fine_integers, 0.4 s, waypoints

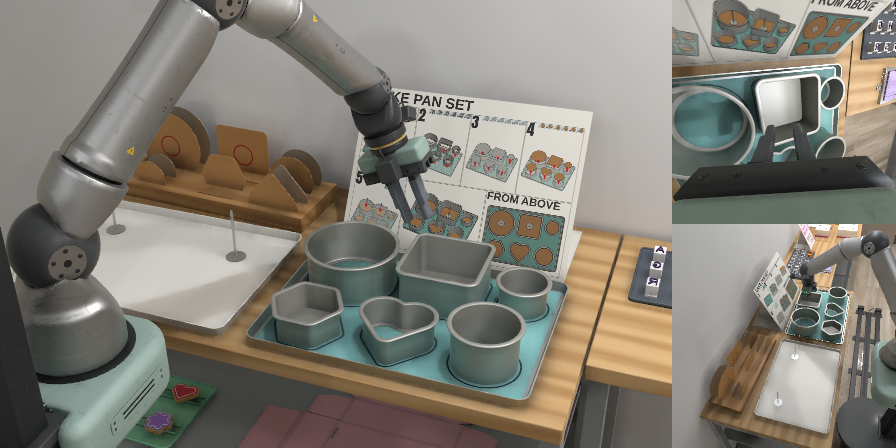R 515 -344 996, -1 -38 -93, -3 -93 38, 25. Base. Camera -776 -733 1736, 81 33 -49, 36 -93 -3
51490,-34354,99639,27544,-452,-77,2501,0,0,0

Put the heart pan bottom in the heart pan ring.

51566,-33189,100338,27539,-570,-104,2216,1,-24,0
